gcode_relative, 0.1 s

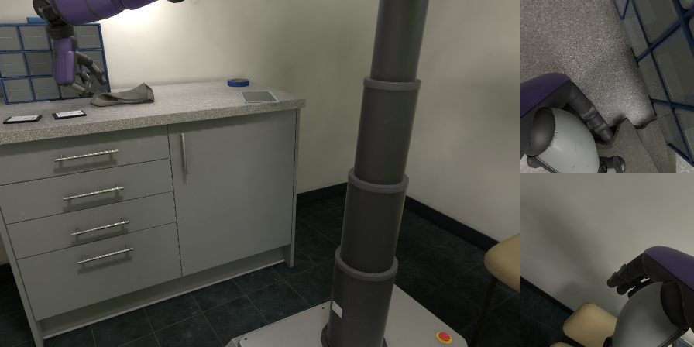R 660 77 1328, 0 0 -100, 100 0 0, 168, tips 26 -19 216, 37 182 218, 7 183 219, -22 184 213, -49 181 180. L -551 1011 972, 71 33 -62, 65 5 76, 14, tips 26 -53 217, 27 -111 219, 11 -76 130, -17 -70 116, -37 -68 104. Camera -663 -636 1231, 43 82 -39, 89 -46 0

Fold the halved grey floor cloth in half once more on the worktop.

T2 G91 G1 X1.7 Y3.2 Z0.7 A0.4 B0.4 C-0.2 S14.4
